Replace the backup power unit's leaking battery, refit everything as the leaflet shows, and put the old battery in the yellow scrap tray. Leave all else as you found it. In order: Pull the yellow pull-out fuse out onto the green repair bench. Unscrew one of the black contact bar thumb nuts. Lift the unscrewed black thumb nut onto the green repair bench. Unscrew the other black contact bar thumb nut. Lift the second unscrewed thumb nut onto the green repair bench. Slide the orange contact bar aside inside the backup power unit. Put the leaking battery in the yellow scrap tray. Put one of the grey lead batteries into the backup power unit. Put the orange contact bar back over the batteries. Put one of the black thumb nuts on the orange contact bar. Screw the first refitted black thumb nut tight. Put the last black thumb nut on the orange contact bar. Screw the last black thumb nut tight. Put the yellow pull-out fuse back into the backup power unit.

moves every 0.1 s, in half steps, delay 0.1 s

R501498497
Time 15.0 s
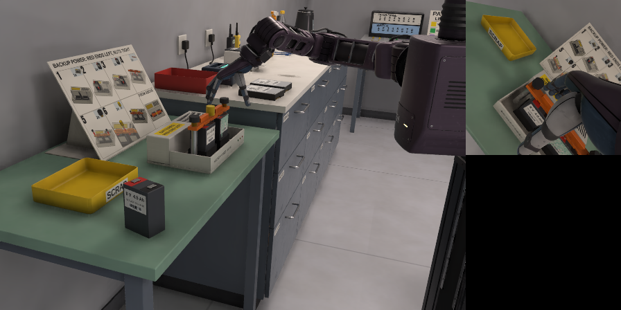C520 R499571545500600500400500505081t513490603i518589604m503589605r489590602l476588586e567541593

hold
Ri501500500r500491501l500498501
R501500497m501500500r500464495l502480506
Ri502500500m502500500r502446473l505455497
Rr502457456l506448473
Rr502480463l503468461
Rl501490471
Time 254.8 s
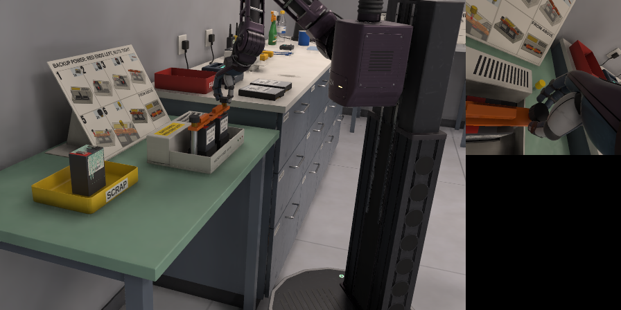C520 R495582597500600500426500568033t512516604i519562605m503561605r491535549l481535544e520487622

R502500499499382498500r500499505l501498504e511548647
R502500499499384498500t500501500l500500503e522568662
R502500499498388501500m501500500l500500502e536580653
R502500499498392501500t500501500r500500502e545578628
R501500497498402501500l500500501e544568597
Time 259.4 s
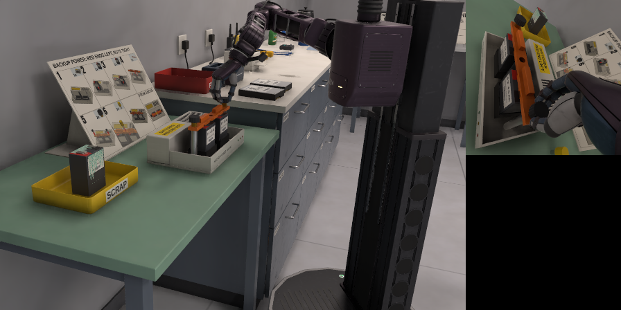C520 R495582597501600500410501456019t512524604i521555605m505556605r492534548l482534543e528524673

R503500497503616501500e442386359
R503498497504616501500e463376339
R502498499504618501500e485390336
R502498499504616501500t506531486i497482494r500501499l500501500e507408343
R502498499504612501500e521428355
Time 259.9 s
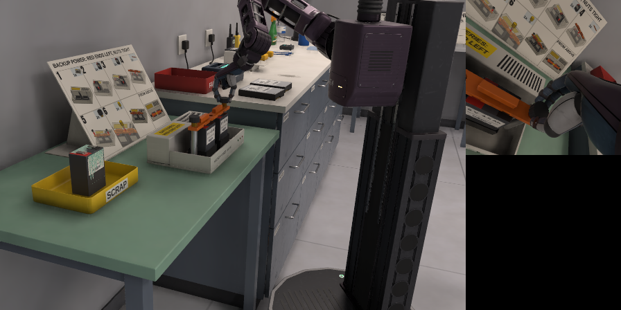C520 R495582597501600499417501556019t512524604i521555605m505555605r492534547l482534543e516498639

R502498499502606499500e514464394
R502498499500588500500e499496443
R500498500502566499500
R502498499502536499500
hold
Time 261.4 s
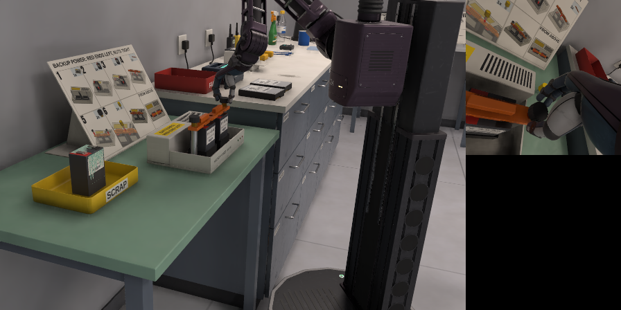C520 R495582597501600501419500559036t513515605i521563606m505563605r492534549l482534544e521487627

R501500497498384501500e524570661
R500500500500386500500t500501500i500499500r500500503l501500503e537582654
R500500500500394500500t500501500e544580627
R501500497498404501500e544566595
R501500497498412501500e534550562
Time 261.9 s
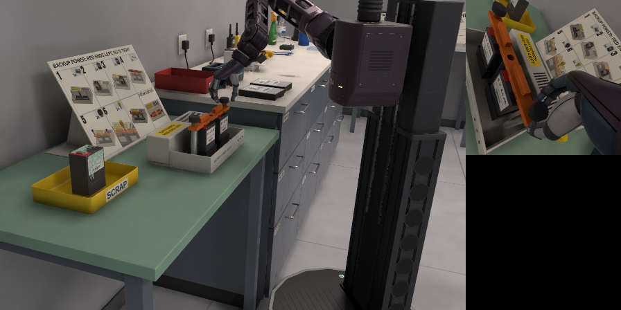C520 R495582597501600501408501461036t513515605i520563606m505563605r492534555l482533549e527504663

R501498497500422500500e521534537
R499498496500430500500e509532525
R499500496498434501500e500544519
R497500497498432501500e493556515
R499500498500424500500e484562508
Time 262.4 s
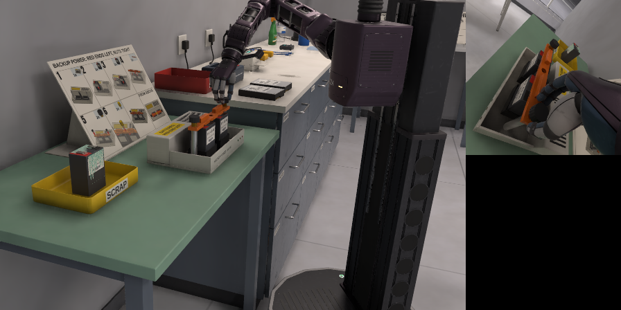C520 R495582596500600501455501410035t513515605i520563606m505563605r492534555l482533550e532514673

R500500500500414500500e471546491
R502500499500398500500e458528470
R503500497500388500500e447516451
R503500497499388498500e442508438
R501498497499392498500e447498432
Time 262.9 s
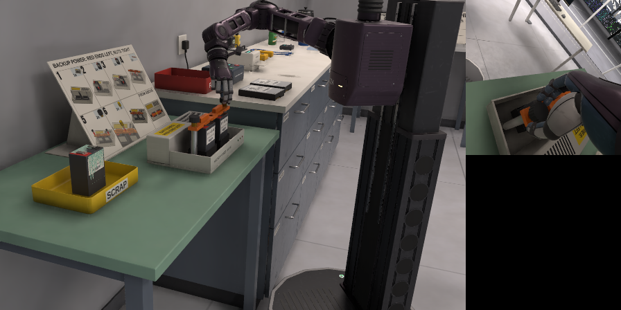C520 R495582596499600501537501407035t513515605i520563606m505563605r492534555l482533550e523524669

R501498497500410500500e457494439
R504500499501430502500e468480445
R502500499503462501500e484476465
R502500499503486501500e495486485
hold
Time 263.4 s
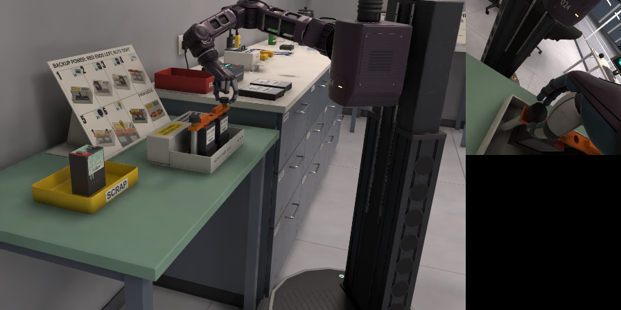C520 R495582596500600499588500453035t513515605i520563606m505563605r492534555l482533550e513522654

R503498501500500500500
R502498499
Rt500505500i500494500m500495500
R501500497500502500500
Rt500505500i500494500m500495500
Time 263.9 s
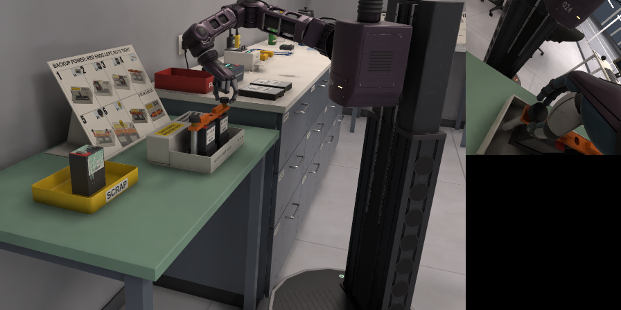C520 R495582596500600499589500455034t513516605i520562606m505563605r492534555l482533550e513521654

R502500499500504500500t500505500i500494500m500495500
Rt500501500i500494500m500495500
R504498499501506502500i500499499m500495500
R502498499501514502500t501508498i499495498m500498499
R500500500500538500500t502522494i498489497m499493497r500500498l500500498
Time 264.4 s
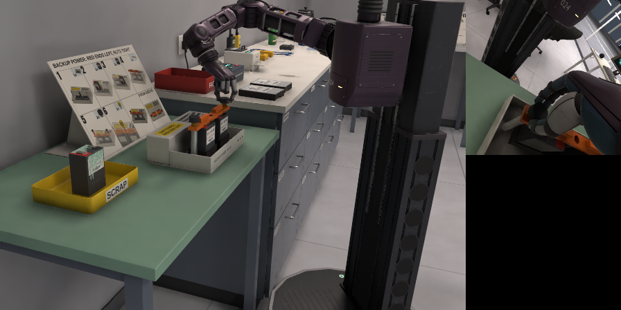C520 R495582596500600499587500452024t512519605i521555606m505555606r492534555l482533550e513521655

R502500499500566500500t504532488i497484495m499488494e530496544
R502498499500590500500t504530488m499487494r500500497e545504563
R502500499500606500500t505531487i497482494m500485494l501500498e555512572
R502500499500610500500t505533485i497481493m500484493r500500498e558514569
R501500497500608500500r500500498l500500498e555504555
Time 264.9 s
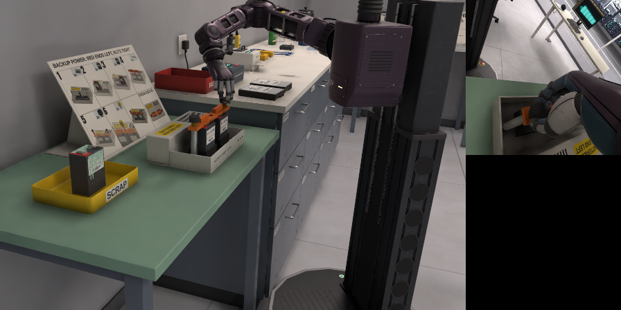C520 R495582597500600500542501409020t511523604i520555606m505555605r492534553l482533548e522522667

R503500497498596501500t506532485r500500498l500500498e544510542
R501500497498584501500r500500498e532514531
R501500497500572500500e519510517
R501500497502568499500r500500498l500500498e510512509
R504500499502568499500
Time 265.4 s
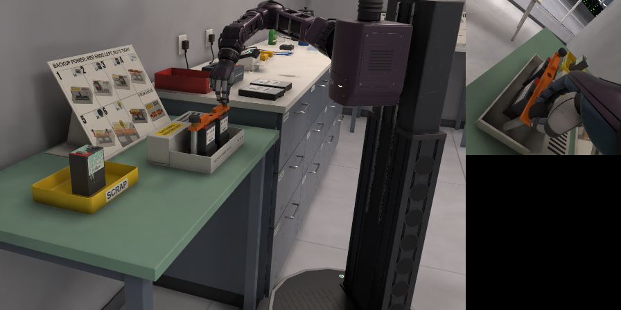C520 R495582597500600500460500408020t511523604i519555606m506556605r492533550l483533545e532524677

R504500499502572499500
R504500499500582500500
R504500499500594500500i498480492r499501499l500501499
R504500499502606499500e438460431
R503500497501612497500e432420395
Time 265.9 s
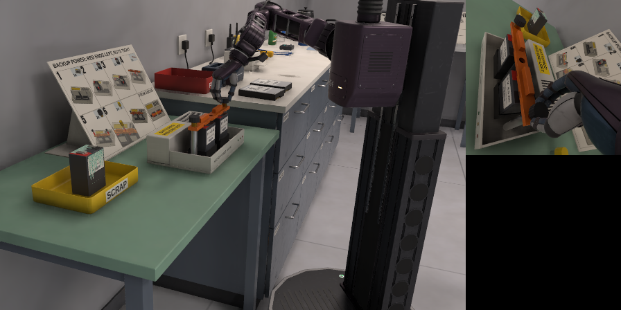C520 R495582597500600500410500456020t511523604i519555606m506556605r492534548l482533543e528524673

R503500497502616499500e442380359
R504500501504618499500t509532486i497481493m498483492r500501499l500501500e463372339
R505500502506620498500e485388336
R507500502504618499500e506410341
R507500502504614499500e521430355
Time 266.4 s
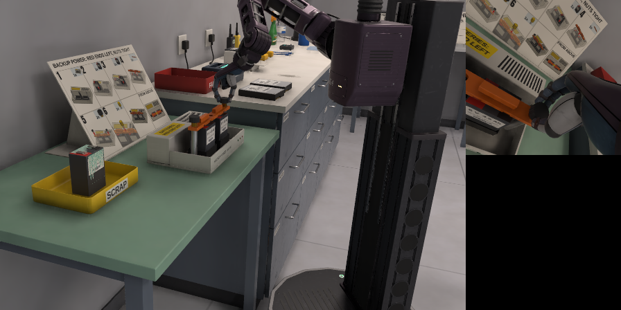C520 R495582597501600499416501555019t510524604i520555606m504556605r491535547l482535543e516498639

R504500501502608499500e514464389
R504500499502590499500e500498439
R504500499502568499500
R504500499502538499500
Ri497480492m501486493r500501500
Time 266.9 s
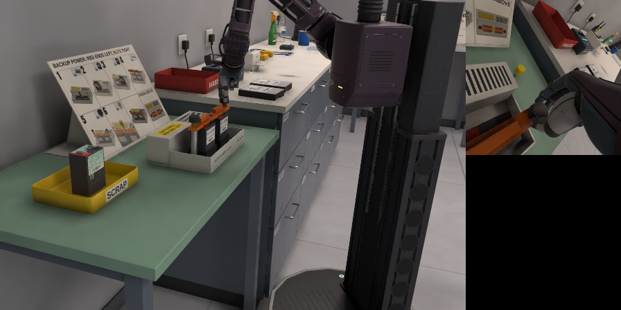C520 R496582597500600500487500599019t513523604i520555606m503554604r491535547l482535543e517490616

hold
hold
R503500497500498500500t503517495i500489497m500492497
R503500497500490500500t499500500i501500500m499500500r500499500
R503500497500462500500t500498500i500502500m499502500
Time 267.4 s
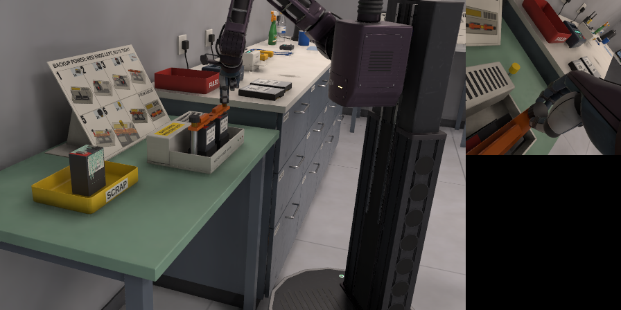C520 R496582597500600500493500600020t513523604i519555606m504555605r492536547l482535543e517491615

R501502497499432498500t500496500i499504500m499504500
R501500497500408500500t499492499i499508499m500509500r500500501l500500501
R502498499500392500500i500508499m501509500r500498503l500499503
R502498499500384500500t500497500i501504499m502504500r500499505e511498581
R502500499500382500500i501500500l501498504e505524617
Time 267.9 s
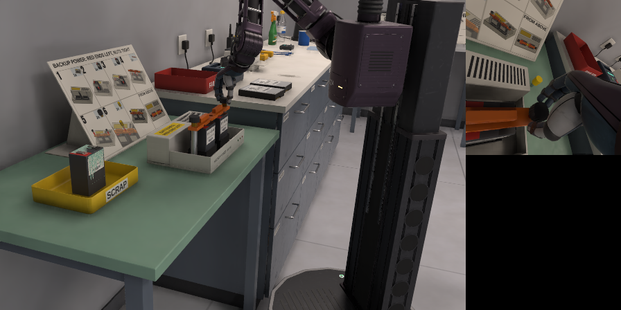C520 R495582597501600500434500575036t512515604i519563605m503563605r492534548l482535544e520487622

R501500497498384501500r500500502l500500503e509550647
R499500498498384501500r500500502e522570662
R500500500498386501500l500500501e537580654
R500500500501394502500r500500502l500500501e545578628
R499500498501404502500r500500502l501499502e543568593
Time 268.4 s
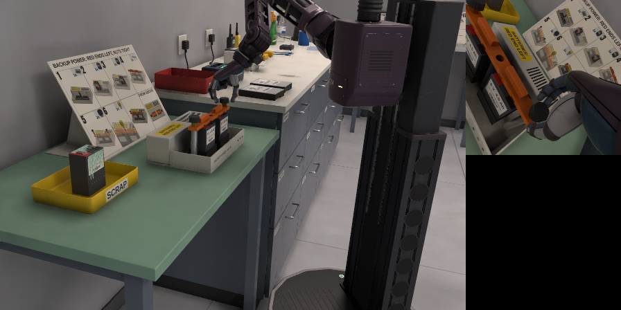C520 R495582597501600500402501479036t513515604i520563605m505563605r492534553l482534548e525500657

R501500497500414500500l500500501e534550562
R500498500497424499500l501499501e522532539
R498498501497430499500e512532528
R497500499498434501500e503544520
R499500496501430502500e493558515
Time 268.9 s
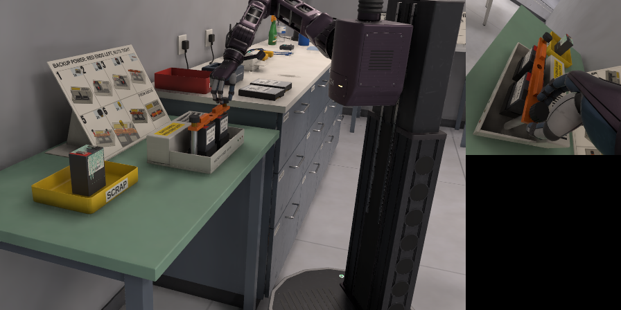C520 R495582597500600501445501417036t513515604i520563605m505563605r492533555l482533550e532512673

R499500498501422502500e484566508
R502500499500412500500e472558493
R502500499499400498500
R503500497499390498500
R502500495498388501500e442504438
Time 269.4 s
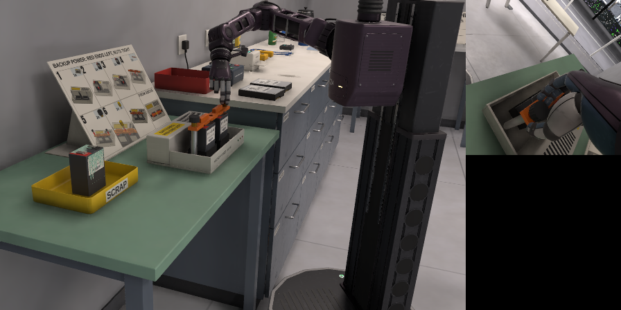C520 R495582597500600501516501401036t513515604i520563605m505563605r492533555l483532550e526526672

R503498497498390501500e444494431
R501498497500408500500e456486435
R502498499503430501500e469470441
R502498499503462501500e485470463
Re495482487
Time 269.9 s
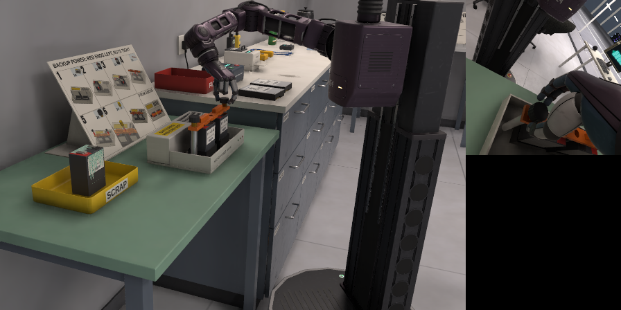C520 R495582596500600499586499449036t513515604i520563605m505563605r492533555l483532550e514524656

R503500501500498500500
hold
hold
R501498497t500505500i500495500m500496500
R501498497501502502500
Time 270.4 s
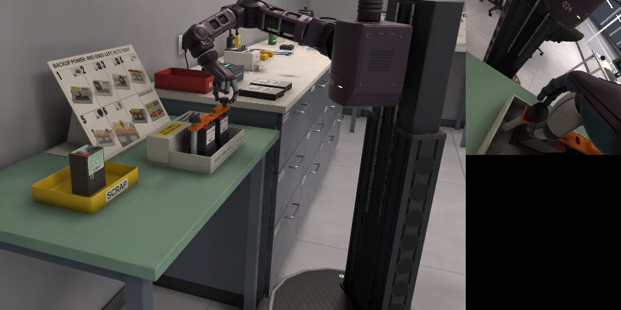C520 R495582597500600499589499454036t513515604i520563605m505563605r492533555l483532550e513521654

R501498497501504502500i500495500m500496500
R502500499500504500500t500504500i500495500m500496500
R502500499500506500500t500504500i500495500m500496501
R501500497500514500500t500504500i500497500m500496501
R501500497500538500500t500501500m501500500
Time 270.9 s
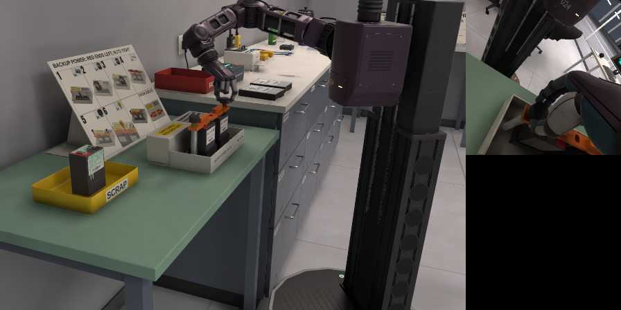C520 R495582596500600499587500451025t513520605i520557606m505558605r492533555l483532550e513521655

R502498499502564499500t501513497i499493498m500495498r500500499l500501499
R503498501502588499500t503526491i498486496m500489495r500500498l500500498
R502498499501602502500t505533485i497482493m499485492r500500497
R501498497499608503500t507531486m499484492l500500498e560510568
R501498497498606501500t508532486i497481493m499482492r500500498l501500498e556508557
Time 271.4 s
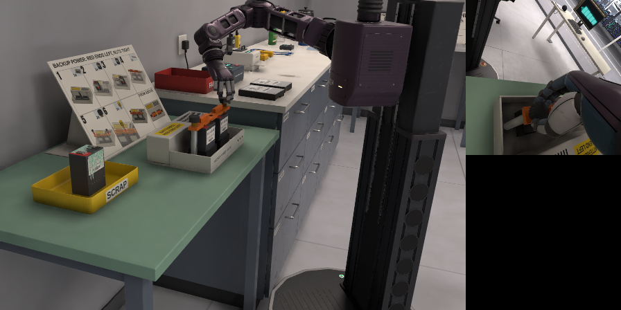C520 R495582597500600501543501410020t510523604i521555605m506557605r492533553l482533548e522522667

R501496497498596501500t508525491i497486496m499486495r500500498e545512544
R499498498500586500500r500500498l501500498e532514531
R499498498500574500500t510523492i496488496m498487495r500500498l500500498
R499498498500566500500r500500498
R499498498500566500500t509524491i498486495r500501498l500500498
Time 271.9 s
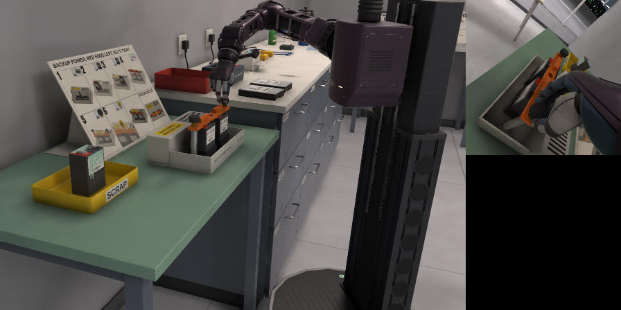C520 R495582597500600501462501407020t510523604i520555606m505556605r492533550l483533546e532524676

R501498497500570500500t508527489i498485494m499486494
R501498497500580500500t508530487i497483493m499485493l500501499
R501498497500590500500t509533485i497482493m500483492r500501499
R501498497500598500500m500484493e449472444
R503498497500604500500l500501499e440450419
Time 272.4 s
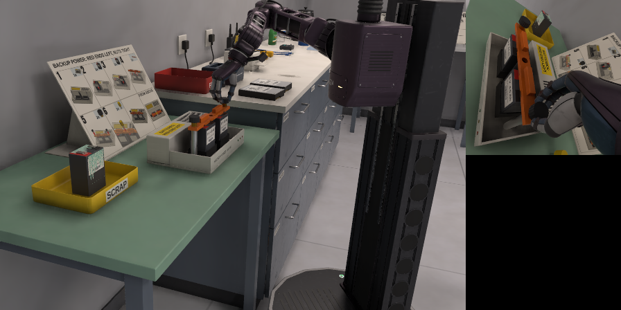C520 R495582597501600501413501452019t510523604i521555605m505555605r492534548l482534544e528523673

R503498497501596502500t511533485i495482493r499501499e445430403
R503500497503584501500e460412391
R501498497502578499500e476410388
R502498499502572499500e487424396
R504498499502554499500t513532485r500501500l500501500e496450423
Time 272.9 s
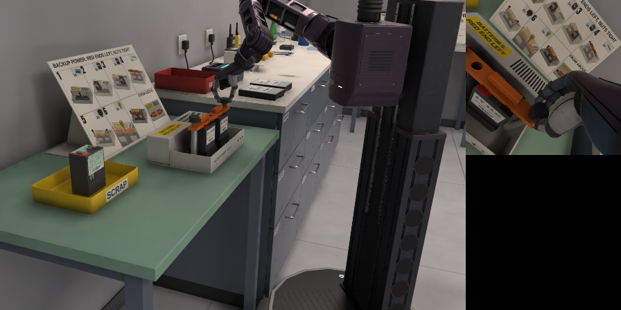C520 R495582597500600499405500531019t509524604i521554605m504556605r491535547l482535543e516505649

R504498499502538499500e501468447
R502498499502530499500e501478461
R502498499502526499500e501480466
R503500497501526497500t513533484e503482467
R503500497499526498500e504482469
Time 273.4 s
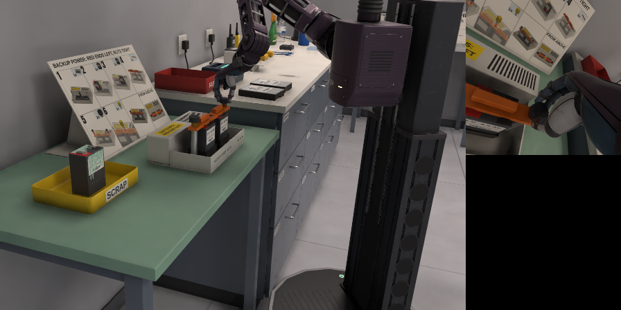C520 R495582597500600500421500561019t510524604i521555605m504555605r491536547l482535543e516496635

R504498499500524500500e504484469
R504498499500524500500e504484469
R501498497500494500500t515532484i496480492m500483492e500506511
hold
Rt517532484
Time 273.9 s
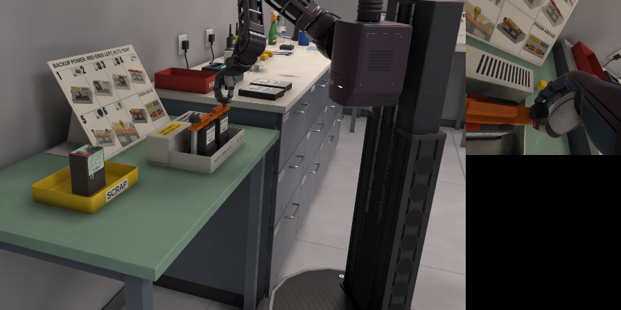C520 R495582597500600500430500571019t508524604i521554605m504556605r491536547l482535543e516493629

hold
hold
Rt510519493i498489496m500491496e503494497
R504498499500500500500t501502500i500499500m500499500
Rt500498500i500502500m500502500e507486489
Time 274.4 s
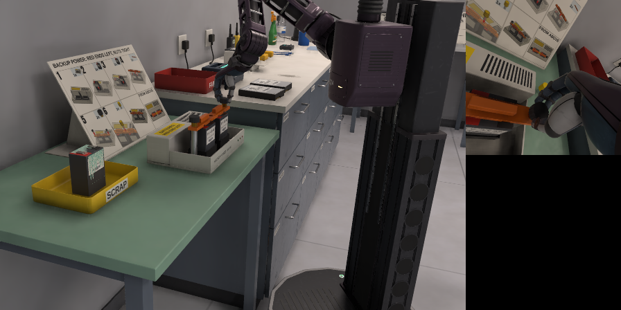C520 R495582597500600500427500569019t509523604i521555605m504555605r491536547l482535543e516494631

R502494499t500496500i499504500m500504500
R502480499500502500500t502491500i500509500m500509500r500500501l500500501e516480499
R501464502t503489500i499510500m501511500r500498503l500498502
R498456505500496500500t503493500i499506500m501505500r500497504l501498505
R491458512500488500500t502498500r500499504l500499503
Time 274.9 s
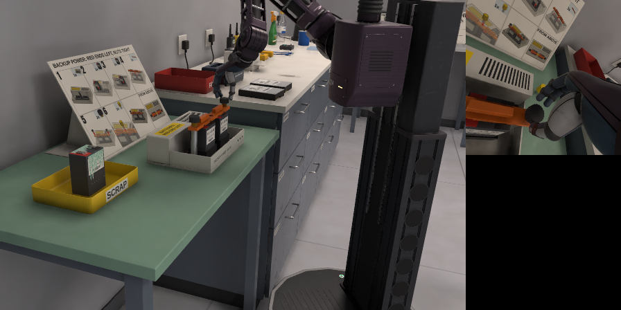C520 R495579597500600500427500569033t510517604i521562606m504563605r491536548l481535543e520489630

R482476527502484499500t501501500r500500503
R472496541502480499500i500499500r500500502l501499502
R462520554500470500500r500500502l501499503
R457538564500460500500e505570611
R452550570500452500500r500500502e510604632
